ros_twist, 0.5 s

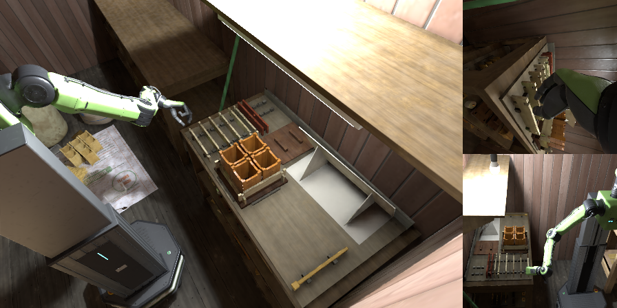R 169 -595 94, -75 1 -66, -2 -100 0, 14, tips 15 32 124, 23 61 126, 6 61 125, -10 40 66. Base. Camera -777 -324 1054, 53 -29 -80, -56 -83 -8

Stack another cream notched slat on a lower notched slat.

twist: {linear: {x: -0.012, y: -0.010, z: -0.014}, angular: {x: 0.02, y: 0.02, z: -0.08}}
gripper: {position: 0.014}
thumb: {thumb_x: 0.000, thumb_y: 0.000, thumb_z: 0.000}
index: {index_x: 0.000, index_y: 0.000, index_z: 0.000}
middle: {middle_x: 0.000, middle_y: 0.000, middle_z: 0.000}
ring: {ring_x: 0.000, ring_y: 0.000, ring_z: 0.000}
cmd_vel: {linear: {x: 0.000, y: 0.000}, angular: {z: 0.000}}
